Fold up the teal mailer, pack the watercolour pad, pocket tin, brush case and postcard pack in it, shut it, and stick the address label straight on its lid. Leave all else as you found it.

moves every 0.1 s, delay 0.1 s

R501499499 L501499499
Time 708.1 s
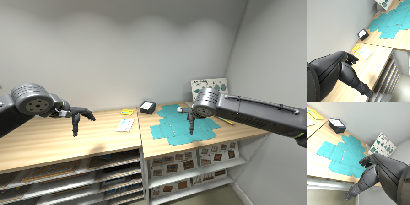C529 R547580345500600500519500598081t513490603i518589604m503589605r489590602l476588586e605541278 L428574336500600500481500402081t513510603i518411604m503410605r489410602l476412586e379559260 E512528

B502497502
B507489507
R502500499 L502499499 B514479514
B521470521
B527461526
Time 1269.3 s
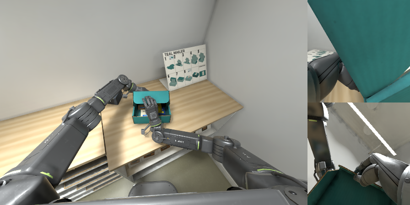C548 R491600347460489591500401488001t512533603i518544605m503548606r487549605l475546592e577609285 L489629374520598502403521489055t506493604i515426605m503426605r489425602l477424591e438579303 E497548

R501512509e496505494
hold
hold
Rr504486494l502496499
hold
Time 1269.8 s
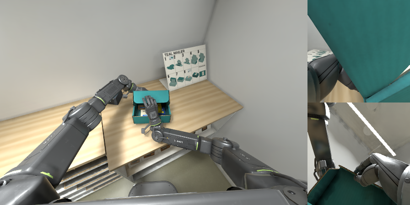C548 R491601347460489591499401487001t511533603i518545606m503549606r487551606l475546593e576610284 L489629374520598502403521489055t505493604i515426605m503426605r489425602l477424591e439579303 E497548

hold
R500510505i498482491r503487495
R500509504t503520491i498486494m501490497r501492497l501496499
R500506501t501507498i499495498m500496499r500496499l500499500
R500503497t500499500i501500500m500501500r499500500l500501500
R500499494t501499500i503500500r500501500l500501500
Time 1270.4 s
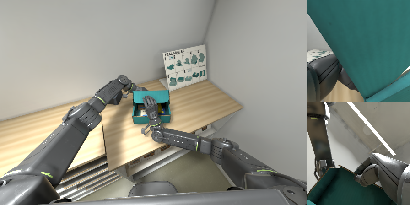C548 R491601347460490591500401489005t511532603i516547606m502552607r488553606l476548593e576610283 L489629373521598502403521489055t507494604i515426605m503426605r489425602l477424591e438579303 E497548

R500495491t501499499i501500499m500500499r501500499l501500499
R500493487t500498499i500501499m500501499r501501499l501500499
R500493484497499500500t500494500i500508499m500505499r500507499l500505500
R500494482496500500500t500487501i500516499m500510499r501510498l500515499 Lt501501499i500499500m500499500
R500494481496500500500t501483502i500521498m501512500r501511498l501519498 Lt501502499
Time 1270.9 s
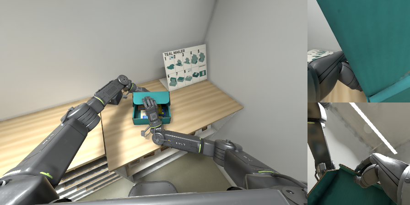C549 R491599342460494591500400493013t512528603i518552606m502555605r488557605l476552593e579611280 L489629373520598502403520489057t512495605i517426605m503426605r489425602l477424591e437579302 E497548

R500493480494501500500t501482502i499521498m501514500r501512498l502520497
R500492478492502500500t501489501i499510500m501509500l501513499
R501492477491503500500t500494500i500501501l500505500 Lt501501500
R501492476491504499500
R501492476490504499500l499498501
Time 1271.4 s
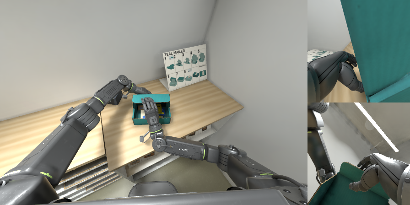C549 R491597334462503592499400504049t513510605i518572605m503570605r489571602l478574591e582614274 L489629373520598502403521489059t512497604i517425605m503425605r489425602l477424591e437580301 E497548

R501492478490504499500i500499500 Lt501500501
R500490484488504499500
R499487492487504498500r500499500 Lt502500501
R499484498486504497500e492504500
R499483499486504497500
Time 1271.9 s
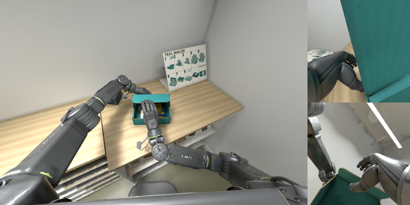C549 R492594328468520593498402520048t512509604i518570605m504570605r489571602l477572592e580616270 L489629373521598502403521489060t512497605i517425605m503425605r489425602l477424591e437580302 E497548

R499482500485504497500 Lt501499500
R499483500485503497500
R499483500485503497500e480504502
R498483501485503496500e475507498
R498484503486504495500e469509496
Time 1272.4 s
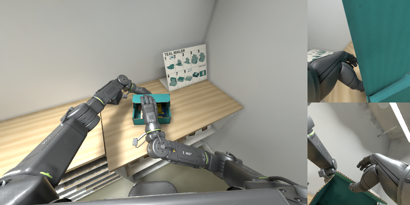C549 R491587329474542587495410542048t512509604i518570605m504570605r489570602l477572592e574618270 L489629373521598502403521489059t513497605i517425605m503425605r489425602l477424591e437579301 E497548

R498486506486504494500e466508497
R498487508487504494500 Lt501499499
R498488509487504494500e465502504
R498488509487504494500e462501504 Lt500499499
R499489508487503494500e460501501
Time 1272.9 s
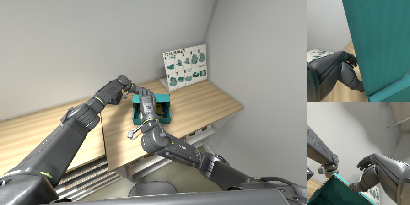C549 R491582332483560578491420559048t512509604i518570605m504570605r489570602l477572592e560620271 L489629373521598502403521489058t513495604i517425605m503425605r489425602l477424591e437579301 E497548

R499491505490502495500
Lt500501500
L500499498t500501501
hold
Lt500501501
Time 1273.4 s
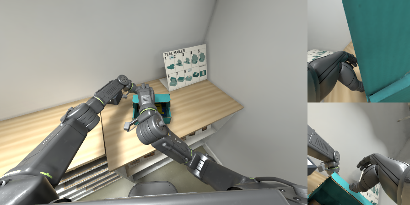C549 R490580334487567573488426566048t512509604i518570605m504570605r489570602l477572592e552620271 L489629373521598502403521489059t513496605i517425605m503425605r489425602l477424591e437579301 E497548

hold
R500501503500499500500e499501497
R500503511500498500500
R500505519499496500500
R501506525499495500500
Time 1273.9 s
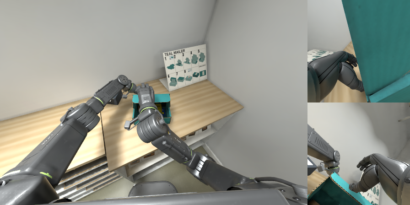C549 R490582338486568572486426566048t512509604i518570605m504570605r489570602l477572592e553620271 L489629373521598502403521489059t512497605i517425605m503425605r489425602l477424591e437580301 E497548

R501506522499495500500
R501508513499497500500
R501509504499498500500 Lt501499499
R502511500
R501512497498500500500
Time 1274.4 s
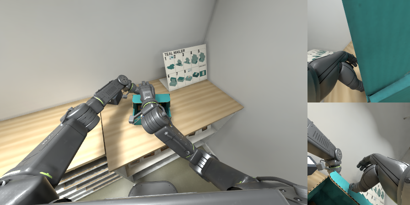C549 R490585342483569571484427567048t512509604i518570605m504570605r489570602l477572592e556619272 L489629373521598502403521489058t513496604i517425605m503425605r489425602l477424591e437580301 E497548

R501515494 Lt500501500
R500517492
R500518491499500499500
R500519491
R500520493499500500500
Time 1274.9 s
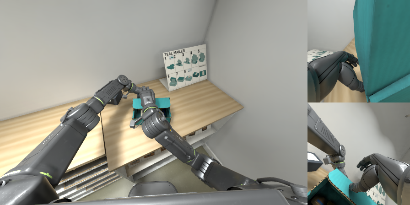C549 R490593340484570569483429568048t512509604i518570605m504570605r489570602l477572592e558622268 L489629373521598502403521489059t512496604i517425605m503425605r489425602l477424591e437580301 E497548

R500520494499500500500
R500520495
R500519497
R500517500 Lt501500501
R501515502
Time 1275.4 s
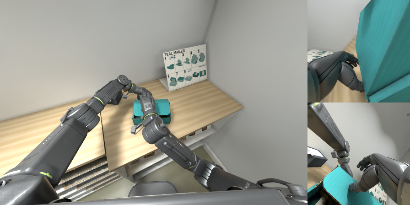C548 R490600339483571569483429569049t512509604i518570605m504570605r489570602l477572592e560623263 L489629373521598502403521489059t512497604i517425605m503425605r489425602l477424591e437580302 E497548

R501514504
R501512505
R500510506t500501500
R500507506 Lt501499500
R500506506
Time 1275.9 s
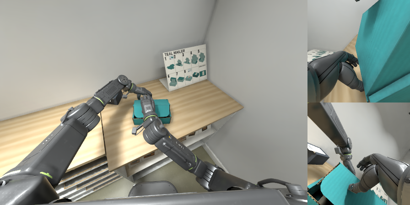C548 R490604340484571568483430569050t513507604i518570605m504570605r489570602l477572592e561624262 L489629373521598502403521489059t512497605i517425605m503425605r489425602l477424591e437579302 E497548

R500505506t500503500
R500505507 Lt502499499
R500504506t500504500
Rt500505501
Li501500500
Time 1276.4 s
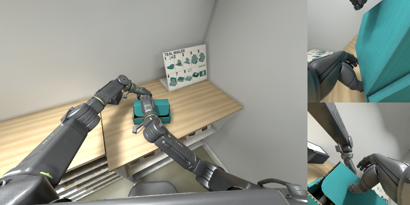C548 R490606342484571568483430569051t513507604i518570605m504570605r489570602l477572592e561624262 L489629373521598502403521489057t512495604i517425605m503425605r489425602l477424591e437579302 E497548

Rt500506501 Lt503501500
hold
Rt500506500
Lt503502500
hold
